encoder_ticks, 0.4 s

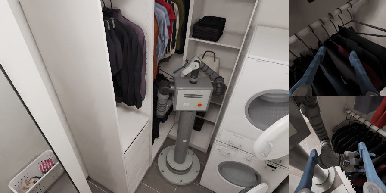R joints 65 23 -50 109 -92 95 -77, 354 79 1142, -47 73 -50, 79 60 13, 124. L joints 1 6 -37 129 -29 -104 -130, 497 209 959, 81 52 -25, 34 -77 -54, 75. Camera -1323 350 2230, 77 4 -63, 4 -100 -1
2785,2308,1482,3291,1005,3129,1168,124,2065,2122,1632,3514,1718,869,570,75

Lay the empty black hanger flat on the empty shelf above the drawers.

2784,2308,1483,3291,1005,3129,1168,124,2040,2115,1457,3292,1306,927,1037,75
